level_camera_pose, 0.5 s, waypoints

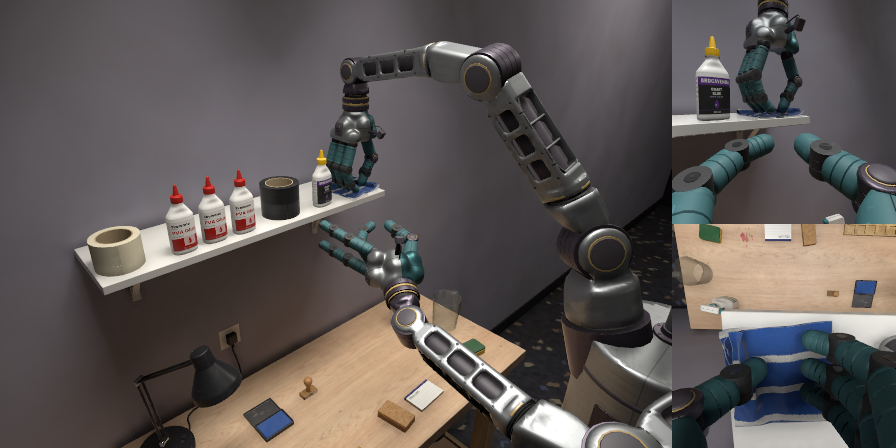R 59 496 1418, 0 100 -1, -73 -1 -68, 40, tips 0 -35 232, 37 33 234, 0 33 234, -37 33 235. L 125 550 1159, -13 -26 96, 99 0 13, 23, tips 0 27 232, 37 -164 207, 0 -24 234, -37 -164 207. Camera 2103, 0 42 91, 100 1 0
R515624604500600499427499432040t500500500i500500500m500500500r500500500 L531637540487474596599500513023t500500500i500500500m500500500r500500500

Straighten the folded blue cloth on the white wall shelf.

R515626604498600499427498432040t500499501 Li500500501
